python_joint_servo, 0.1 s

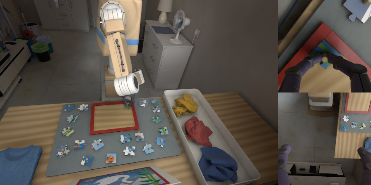R joints 164 -20 -132 71 7 83 147, 279 54 616, 0 0 -100, 0 100 0, 126, tips 0 -74 146, 0 74 147. L joints -8 51 -112 117 55 -58 10, -68 285 46, 0 0 -100, -71 70 0, 7, tips 0 12 146, 0 -11 146. Torso joints 669. Base. Camera 59 970 805, -21 -71 -68, -98 19 10
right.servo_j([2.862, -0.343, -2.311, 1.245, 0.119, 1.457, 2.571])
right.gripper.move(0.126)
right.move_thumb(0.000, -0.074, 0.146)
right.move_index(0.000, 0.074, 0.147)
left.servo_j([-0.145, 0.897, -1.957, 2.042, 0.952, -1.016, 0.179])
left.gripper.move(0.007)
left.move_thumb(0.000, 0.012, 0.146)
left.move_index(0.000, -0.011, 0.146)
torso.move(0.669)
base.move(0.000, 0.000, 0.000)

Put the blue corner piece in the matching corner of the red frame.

left.servo_j([-0.141, 0.900, -1.952, 2.032, 0.920, -1.012, 0.208])
left.gripper.move(0.000)
left.move_thumb(0.000, 0.004, 0.143)
left.move_index(0.000, 0.001, 0.141)
